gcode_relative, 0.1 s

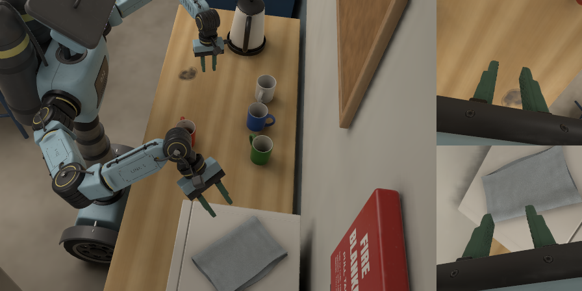R 568 -484 1279, 59 -35 -73, -70 -68 -24, 44. L 449 223 1047, 7 -15 -99, -95 -31 -2, 30. Camera 577 -1058 2393, -3 57 -82, 99 12 5

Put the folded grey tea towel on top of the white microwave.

T1 G91 G1 X-6.4 Y2.6 Z1.8 A-0.2 B0.1 C0.0 S46.8
